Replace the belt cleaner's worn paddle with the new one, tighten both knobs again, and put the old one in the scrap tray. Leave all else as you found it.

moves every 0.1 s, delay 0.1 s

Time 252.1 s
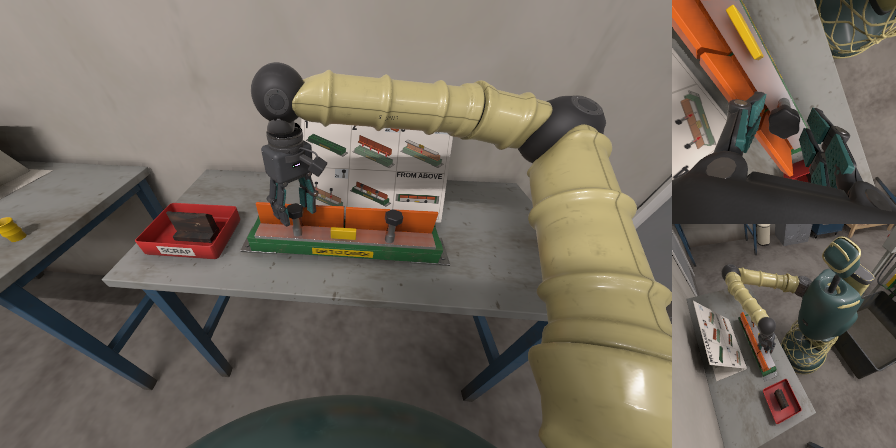C542 R477585357500600500430500428057e596543357

R500501500500489500500
Re500503501
R500499499501500500460
R499500500500501499460
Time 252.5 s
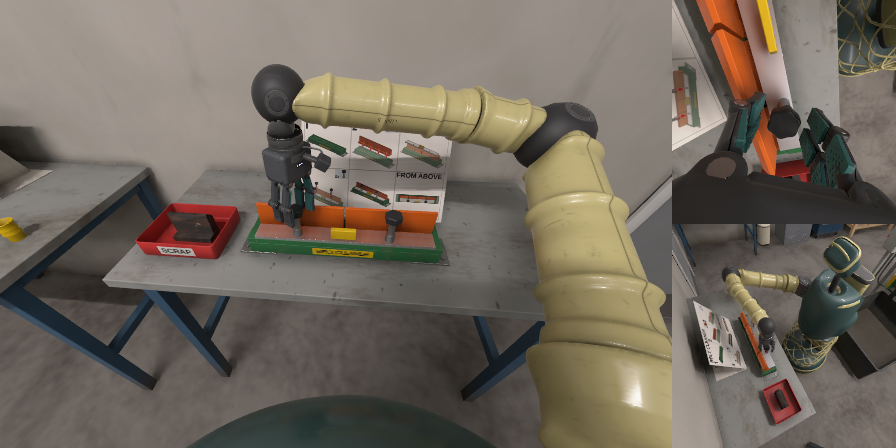C542 R477586357499600500445500417057e596546358

R500500500500501500460
R500500500500500500462
hold
hold
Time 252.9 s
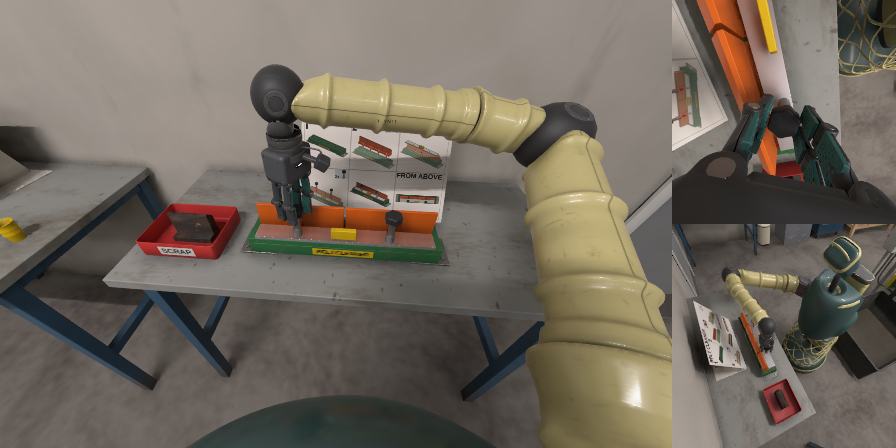C542 R477586357500600500444500417038e596546358

R500501500500508500500
R500501500500518500500
R500501500500530500500
R500501500500541500500e501490496
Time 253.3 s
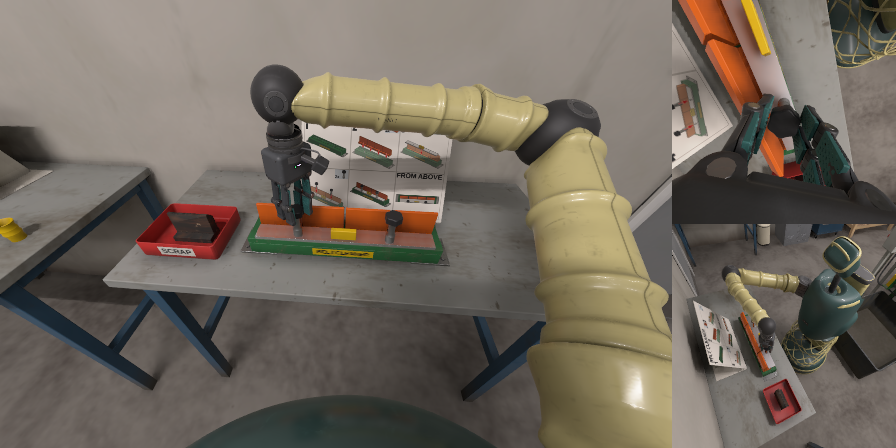C542 R477586357500600500425500434038e596543357

R500500500500546500500
R500500500500548500500
R500500499500548500500
R499500499500548500500e501485495
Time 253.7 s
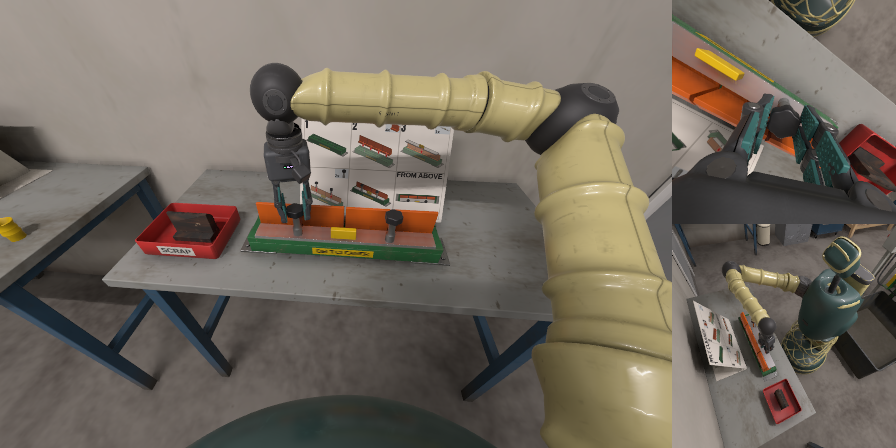C542 R476585357500600500400500498038e597536355

R499500499500547500500
R499500499500547500500
R499500499500547500500
R499500499500547500500e500484493
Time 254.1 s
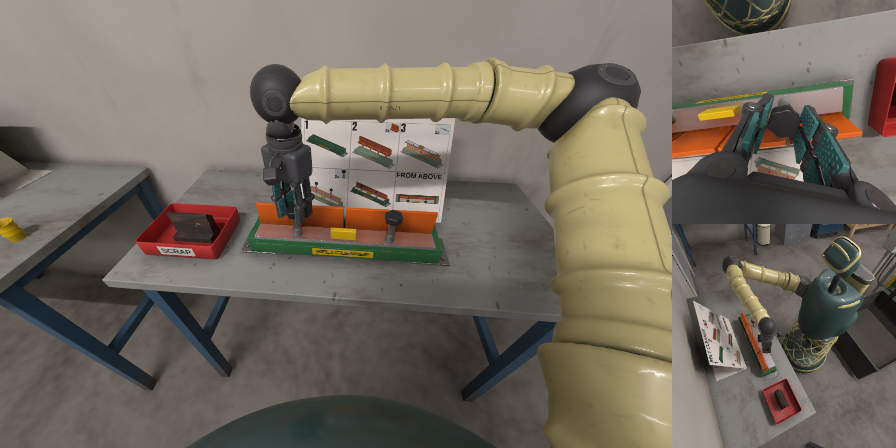C542 R476586357500600500418500557038e597531353

R500500499500546500500
R500500499500547500500
R500500499500547500500
R500500499500545500500e499484492
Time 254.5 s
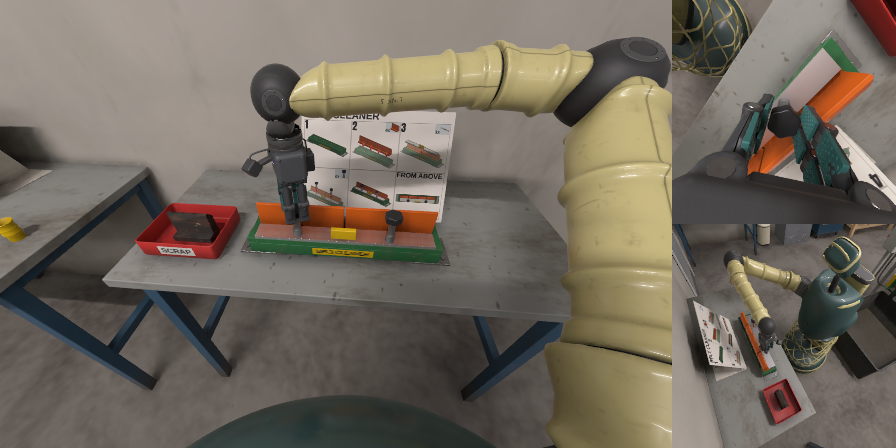C542 R476586358500600500482500598038e597521349

R500500499500535500500
R500500499500526500500
R500500499500531500500
R500501499500541500500
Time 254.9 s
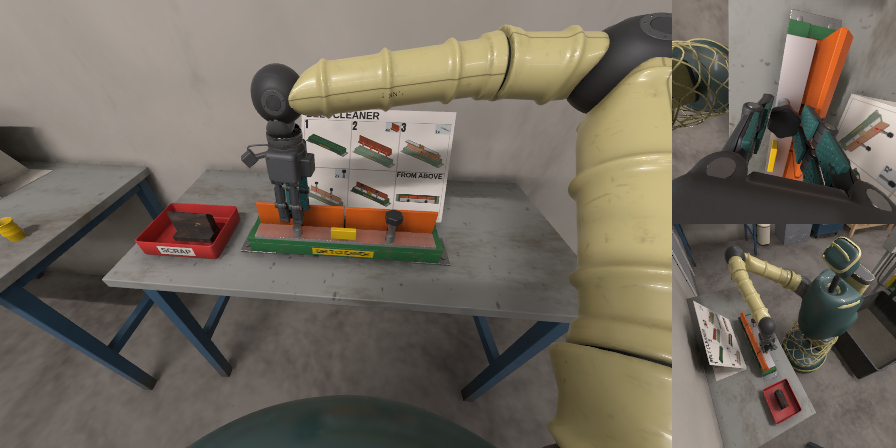C542 R477586358500600500525500597038e596517347

R500500499500546500500e496481491
R499500499500547500500
R499500499500547500500
R499500499500547500500
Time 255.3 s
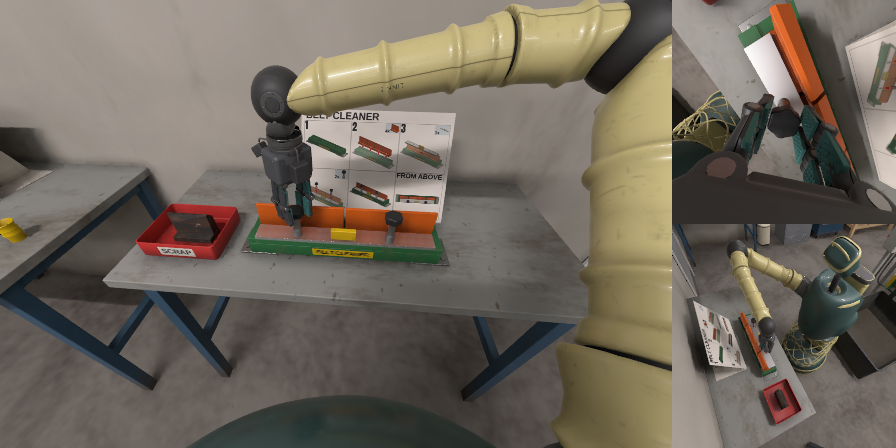C542 R477586358500600500586500552038e594507341

R499500499500547500500
R500500499500547500500e493479486
R500500499500547500500
R500500499500547500500
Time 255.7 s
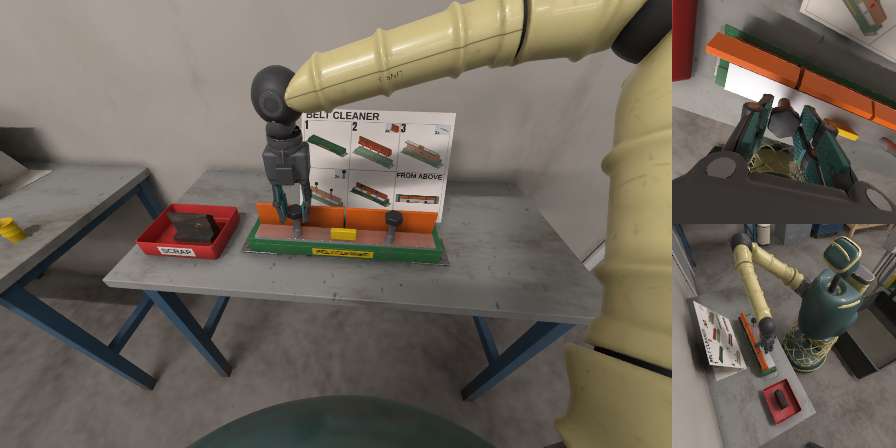C542 R477586358500600500600500492038e592499336

R499500499500547500500
R499500499500547500500
R499500499500547500500
R499500499500543499500e486478482
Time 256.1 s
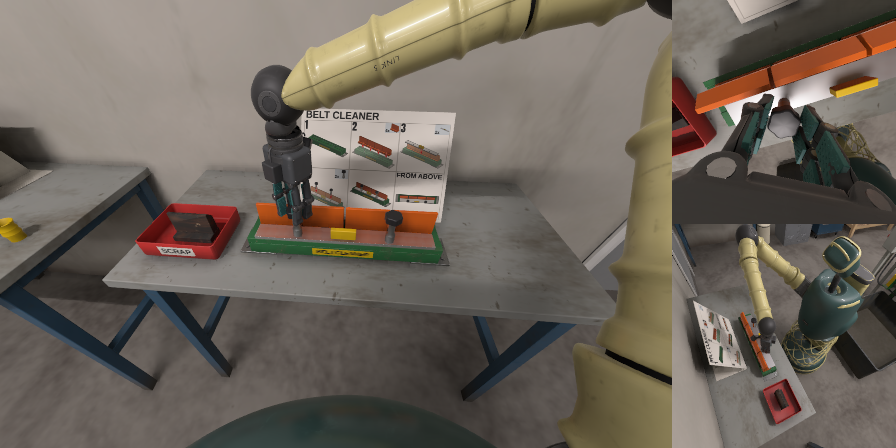C542 R477586357499600500564501423038e585486327

R499500499500527499500
hold
hold
R499500499500500500500
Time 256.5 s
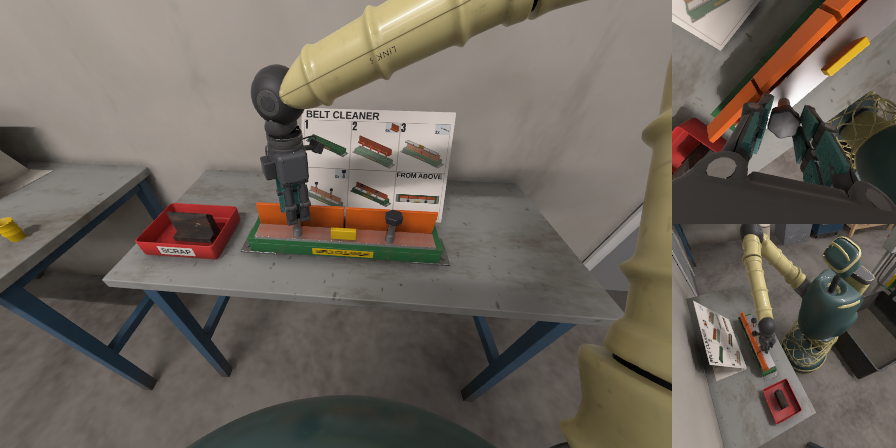C542 R477586357499600500544500410038e583483324

hold
hold
R499500499500499500519
hold
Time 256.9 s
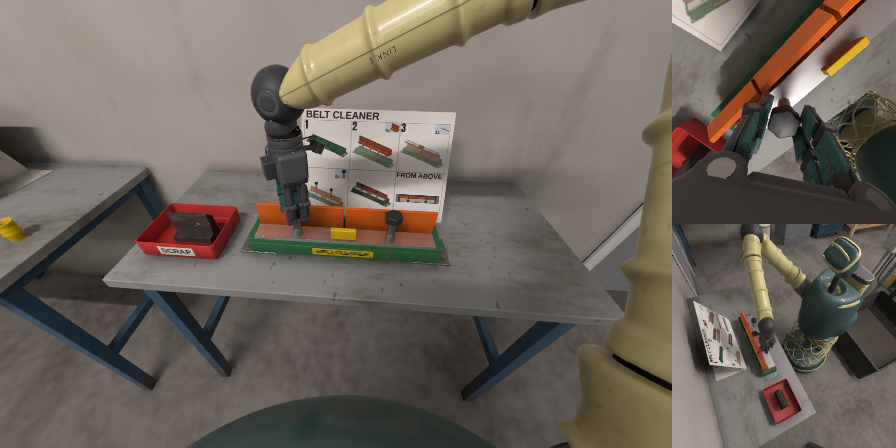C542 R477586357499600500543500410038e583483324

hold
hold
hold
R500500500500494500500
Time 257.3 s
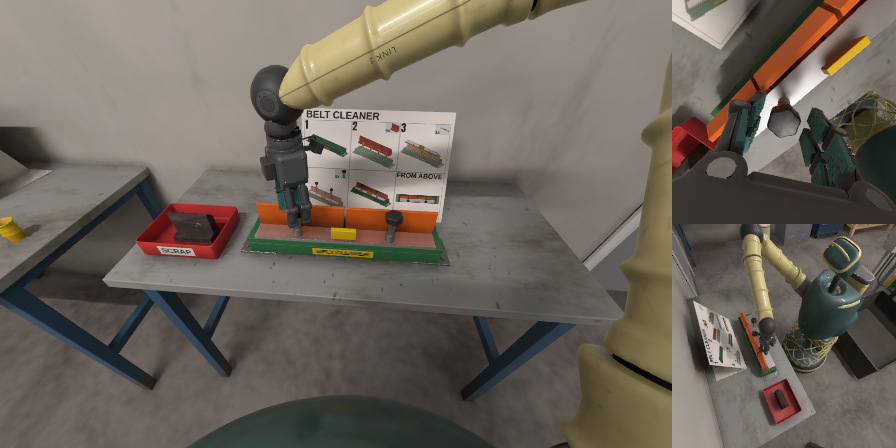C542 R477586357499600500544500410057e583483324

R500500500500486500500
R501500500500470500500
R501500500500456500500
R501500501500449500500
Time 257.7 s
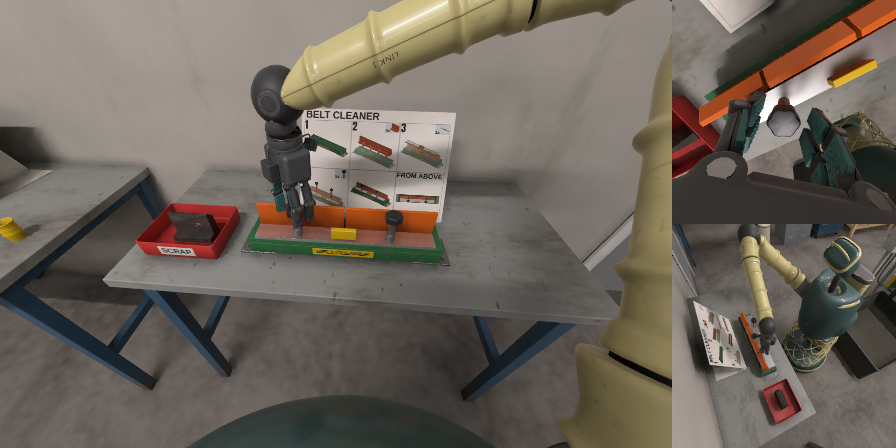C542 R477586357499600500571500429057e586487327

R500500500500448500500
R499500500500448500500
R499500500500448500500e510528519
R499500500500447500500
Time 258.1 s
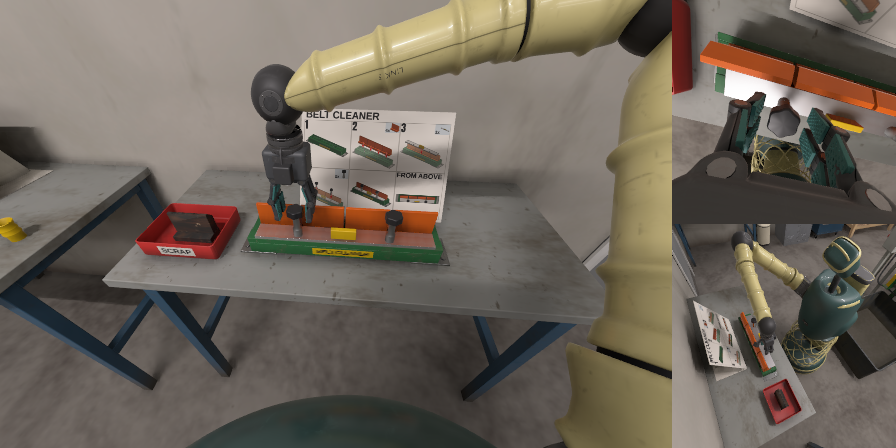C542 R477586358500600500600500510057e592501337

R499500500500448500500
R499500500500448500500
R500501500500448500500
R500501500500448500500e505526514
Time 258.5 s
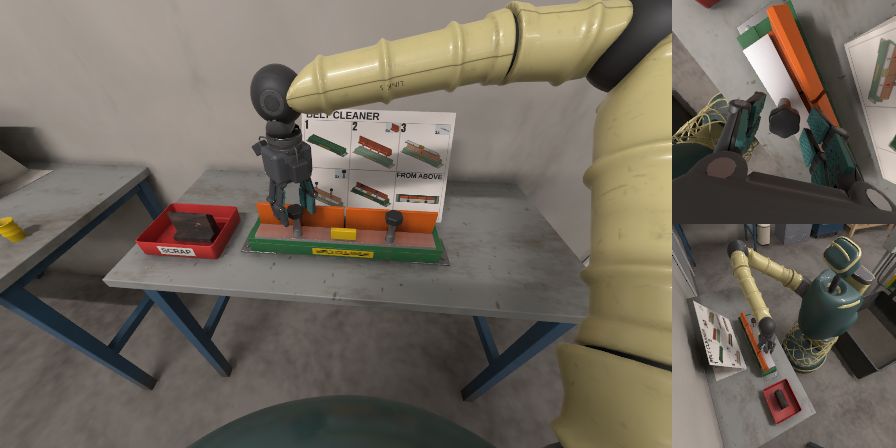C542 R477586358500600500571500571057e594509342

R500500500500447500500
R500500500500448500500
R500500499500448500500
R500500499500447500500
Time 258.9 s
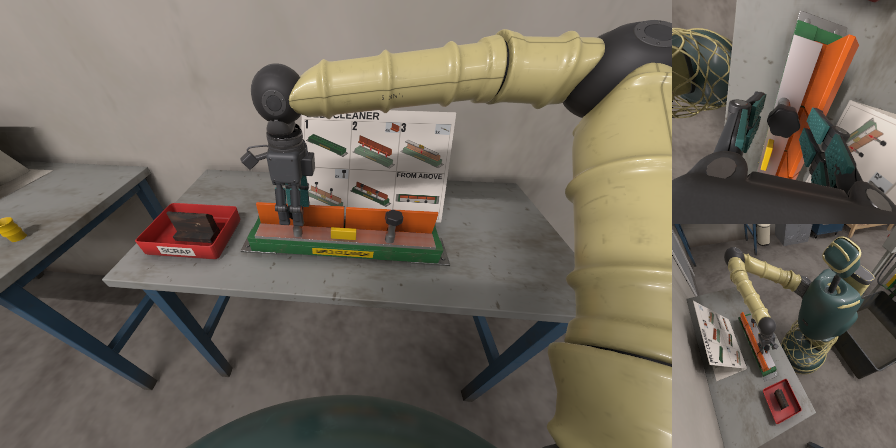C542 R476586358500600500489500599057e597521348

R500500500500448500500e501522511
R499500500500448500500
R500500499500448500500
R500500499500447499500
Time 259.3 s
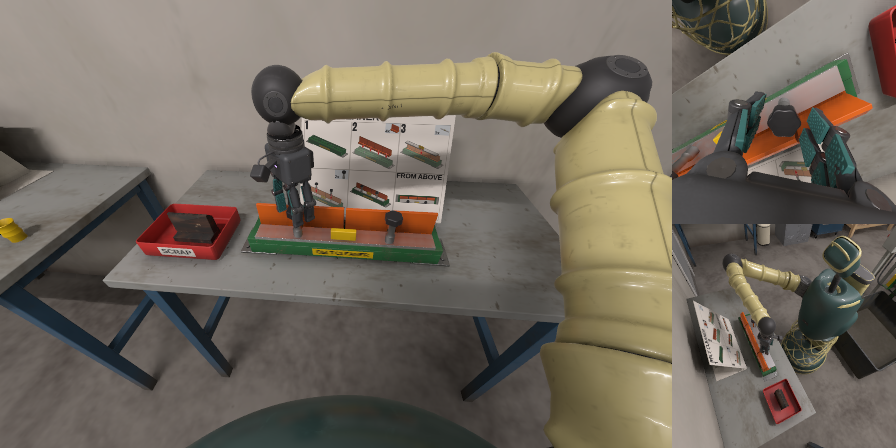C542 R476586357500600500422500563057e597530352

R499500500500447500500e498520508
R499501500500448500500
R500501500500448500500
R500499499501448500500e498519507
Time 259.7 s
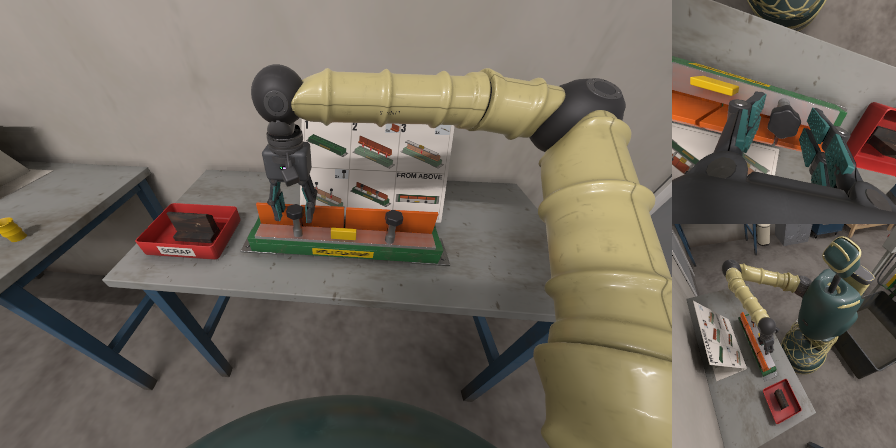C542 R476586357500600500401500489057e597538355

R499500500500448500500
R499501500500447499500
R499501500500451500500
R499500499500469500500
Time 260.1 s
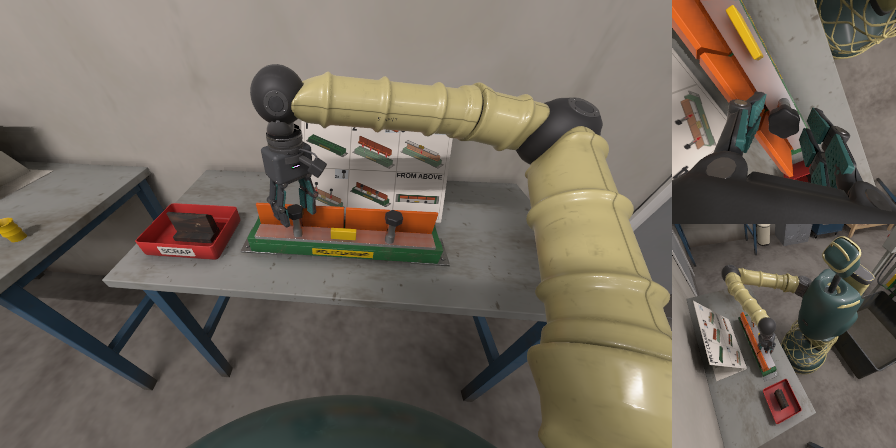C542 R477586357500600500431500428057e596544358

hold
hold
R500500500500500500460
R500500500500500500460
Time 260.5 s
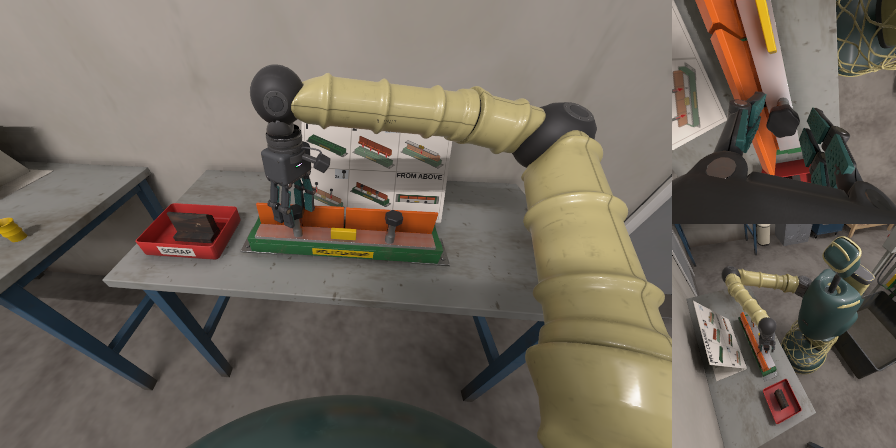C542 R477586357500600500445500417050e596546358

R500500500500500500460
R499500499500500500490
R499500499500500500490
R499500499500501500490
hold
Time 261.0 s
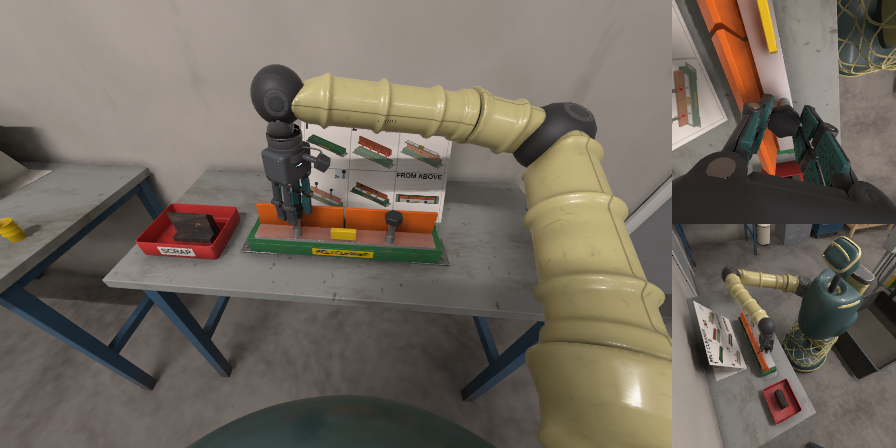C542 R477586357500600500444500417037e596546358

R499500499500500500500
hold
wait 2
R499501499500508500500e499501500
R499501499500517500500
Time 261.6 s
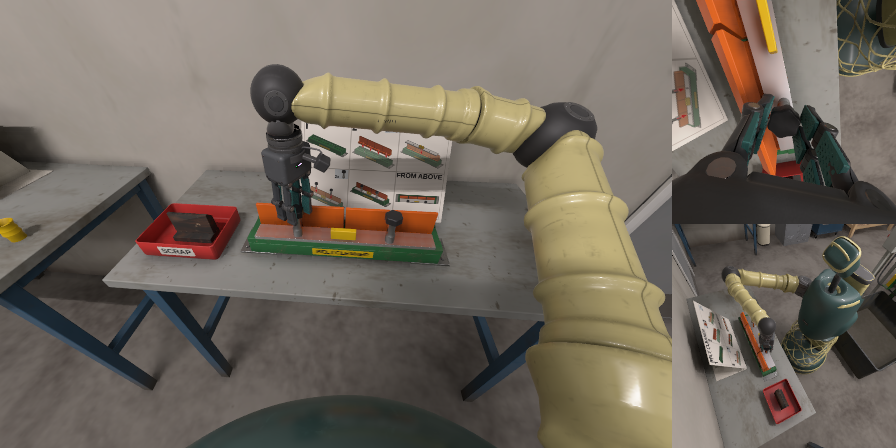C542 R477586357500600500443500418037e596546358

R500501499500530500500
R500501499500542500500
R500501499500547500500e501487496
R500501499500548500500
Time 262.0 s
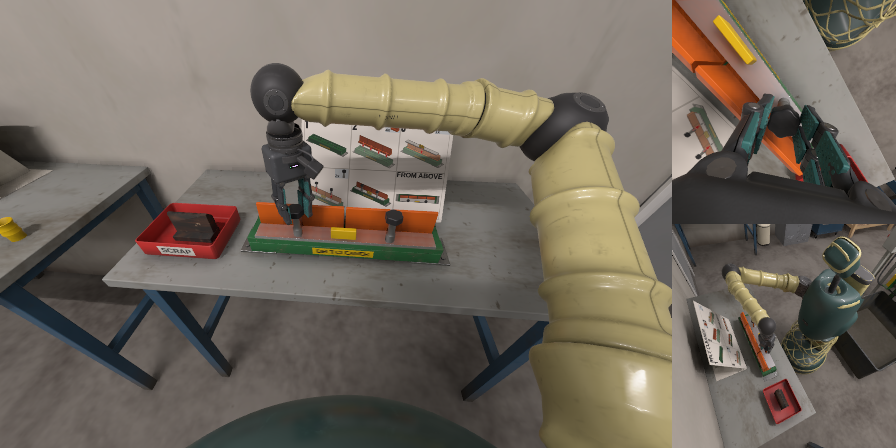C542 R476585357500600500411500455037e596542357

R500501499500548500500
R500500500500548500500
R500500500500547500500e500485494
R499500500500547500500
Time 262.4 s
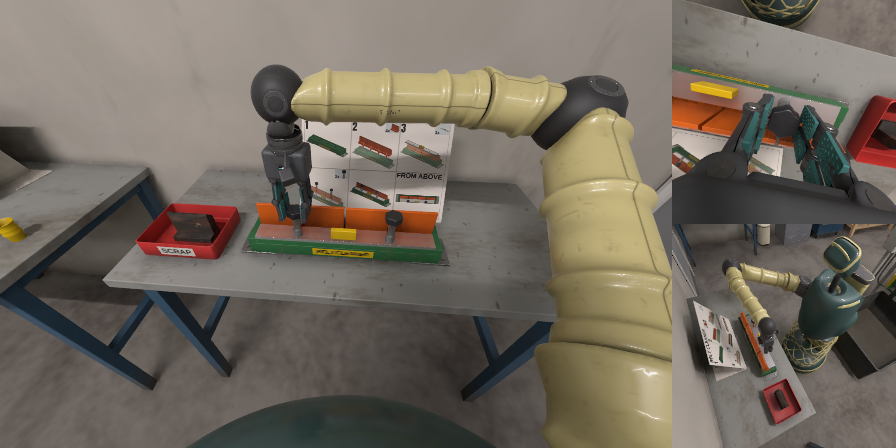C542 R476586357500600500403500524037e597535355

R499501500500547500500
R499501500500547500500
R499501500500547500500e499485494
R500501500500547500500
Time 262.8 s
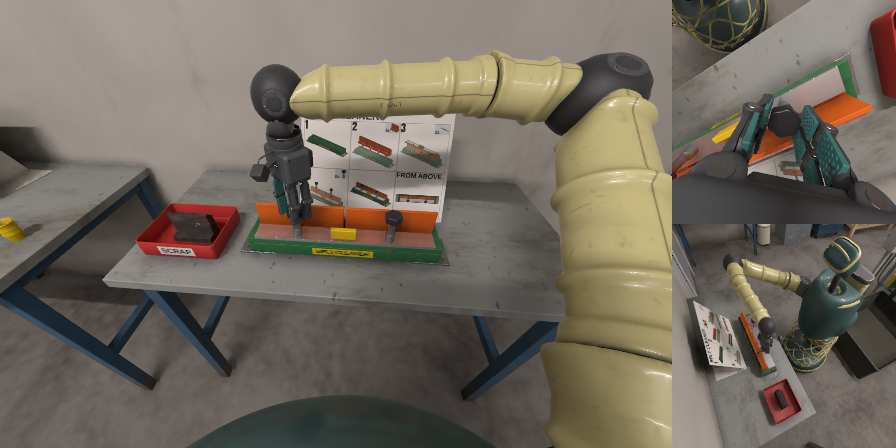C542 R476586358500600500442500581037e597528352

R500501500500547500500
R500501500500546500500
R500501499500536500500
R500501499500526500500
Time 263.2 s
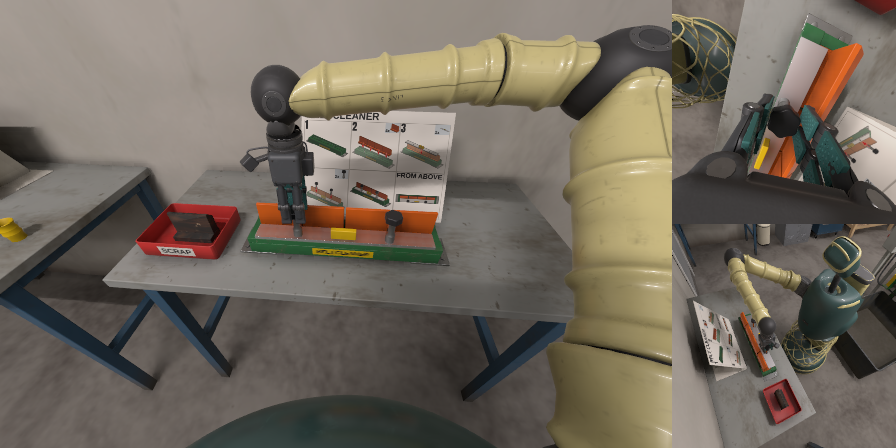C542 R476586358500600500506500600037e596520348

R500501499500531500500e498490495
R500501499500541500500
R500501499500546500500
R500501499500547500500
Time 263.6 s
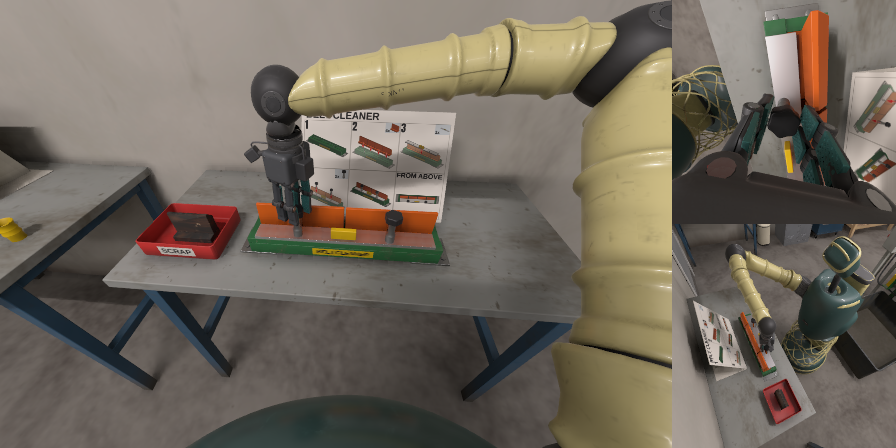C542 R477586358500600500555500583037e596514345

R500501499500546500500
R500501499500547500500e494481489
R500501499500547500500
R500501499500547500500
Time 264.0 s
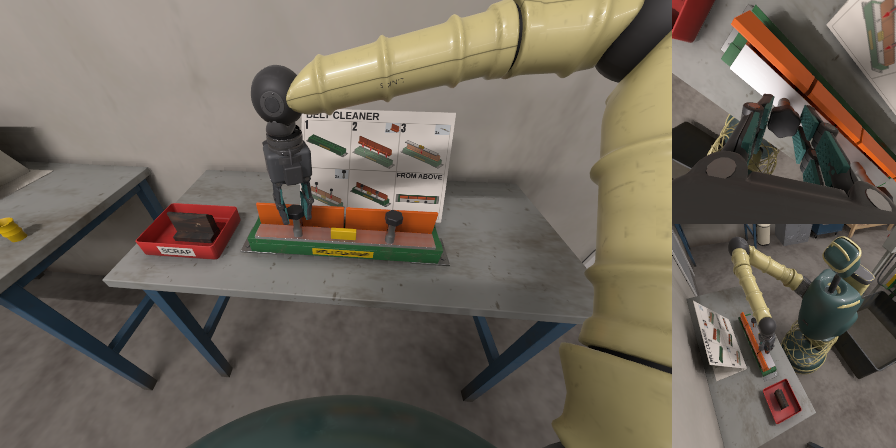C542 R477586358500600500598500519037e593503339

R500501499500547500500
R500501499500547500500
R500500499499546500500
R500500499500546500500e489478484
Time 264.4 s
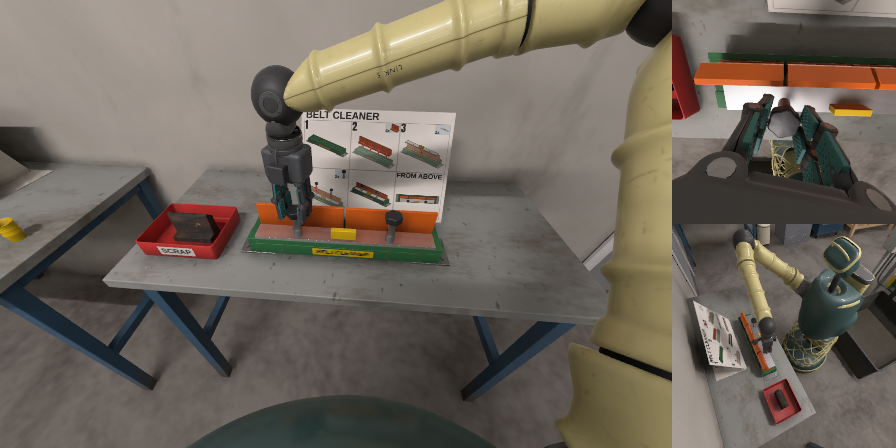C542 R477586357499600500591501458037e590495333

R500500499500547500500
R500500499500544499500
R500500499500527499500
R500500499500510499500
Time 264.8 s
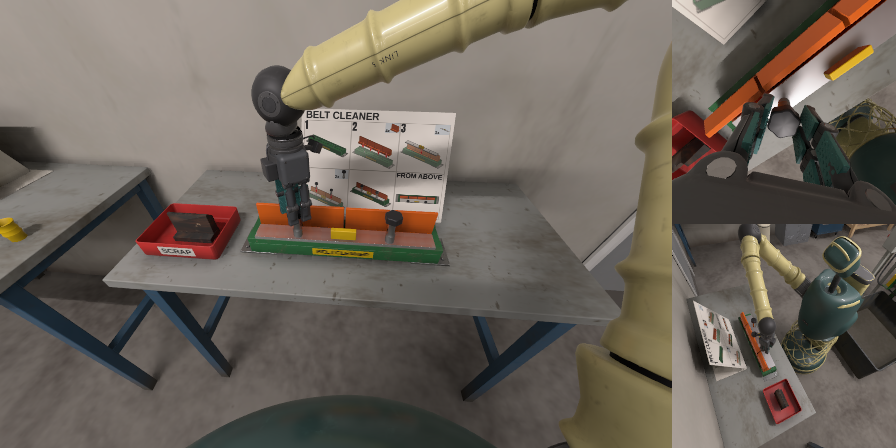C542 R477586357499600500547501412037e585486326

hold
hold
R500500499500499500520
hold
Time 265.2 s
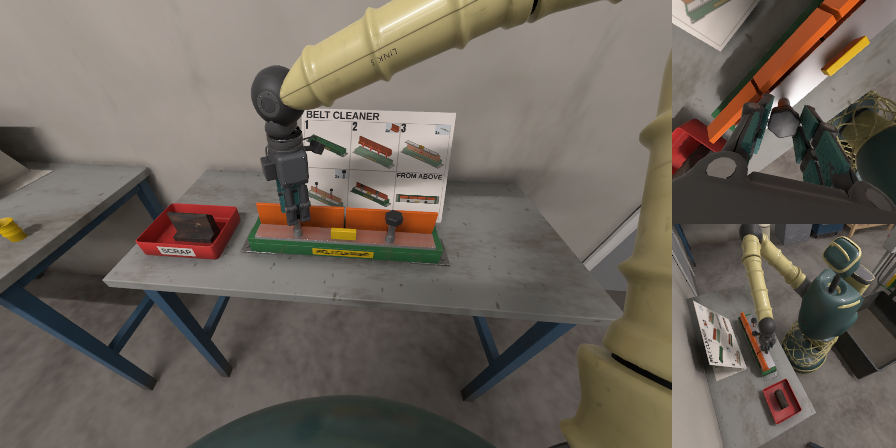C542 R477586357499600500543501410037e584484325

hold
hold
R499499500500499500500
R500499500500494500500
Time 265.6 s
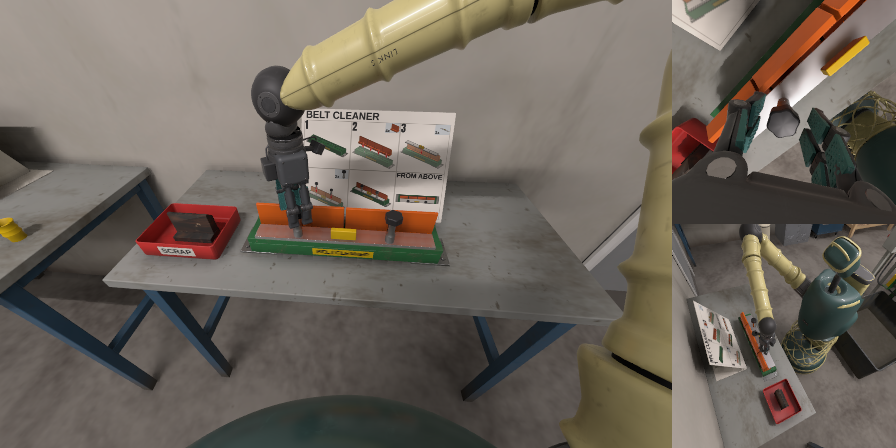C542 R477586357499600500544501410057e584484325

R500499500500486500500
R500500500500470500500
R500501500500456500500
R499501500500449500500
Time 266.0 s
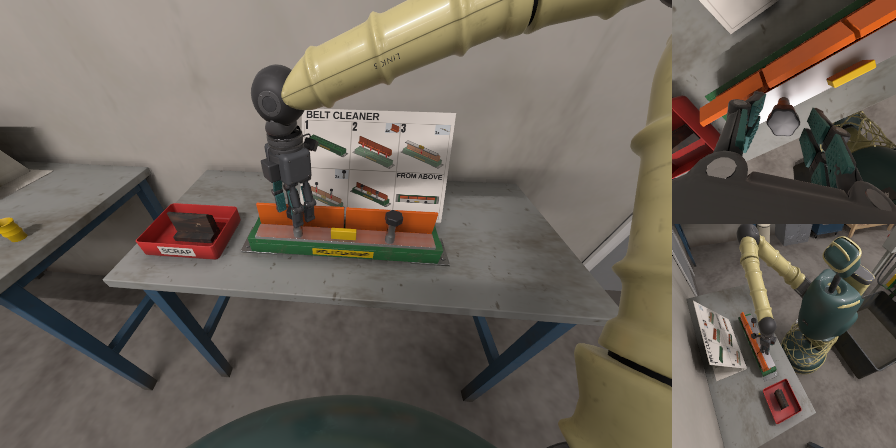C542 R477586357499600500571501429057e586487328

R499500500500448499500
R499500500500448499500e511529520
R499500500500448500500
R500501500500448500500
